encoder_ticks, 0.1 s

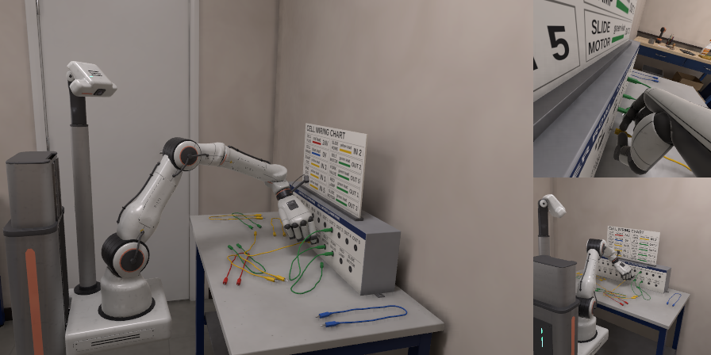R joints -16 26 85 -70 87 111, 720 18 48, 36 -5 -93, -14 -99 0, 0, tips 22 53 154, 26 78 157, 9 64 89, -15 62 79, -32 60 72. Torso joints 284. Base. Camera 37 -1193 573, 37 91 -20, 93 -37 4
1863,2344,3014,1254,3042,3312,0,22,53,154,26,78,157,9,64,89,-15,62,79,-32,60,72,284,0,0,2048

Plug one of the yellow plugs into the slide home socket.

1863,2348,3009,1254,3042,3311,1,24,62,150,28,68,152,9,64,89,-15,62,79,-31,60,72,284,0,0,2048
